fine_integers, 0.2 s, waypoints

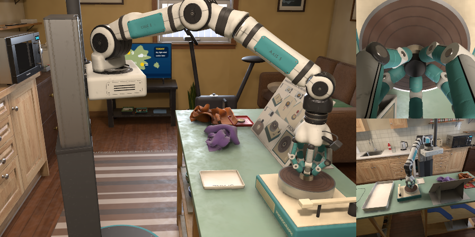R 559 -506 124, 0 0 -100, -52 85 0, 25, tips 0 -21 147, 20 -6 147, 12 16 147, -12 17 147, -20 -7 147. Base. Camera -49 -1200 573, 27 90 -33, 96 -28 1
55939,-50620,12359,8552,-30180,12,2527,0,-2093,14712,1994,-646,14680,1210,1607,14674,-1194,1710,14683,-2032,-651,14667,0,0,0

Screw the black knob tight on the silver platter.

55915,-50588,12357,4818,-31011,-15,725,0,-693,13912,194,-46,13580,10,107,13574,-94,110,13583,-232,-51,13567,7,7,0
